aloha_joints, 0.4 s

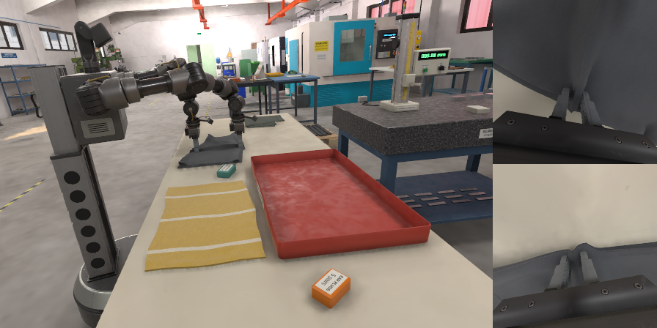R joints 98 -3 -127 51 -64 29 -18, 653 -97 18, 1 0 -100, -23 -97 0, 23. L joints 101 -9 -112 95 -65 9 0, 440 -47 17, 0 0 -100, -23 -97 0, 22. Torso joints 645. Base. Camera 251 -1460 444, 28 89 -35, 94 -32 -7
[1.771, -0.164, -1.956, 1.651, -1.142, 0.165, 0.007, 0.20, 1.716, -0.054, -2.221, 0.893, -1.114, 0.513, -0.321, 0.20, 0.645, 0.000, 0.000, 0.000]

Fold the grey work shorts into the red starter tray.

[1.765, -0.165, -1.960, 1.641, -1.140, 0.170, 0.001, 0.16, 1.710, -0.060, -2.230, 0.875, -1.113, 0.528, -0.331, 0.15, 0.644, 0.000, 0.000, 0.000]
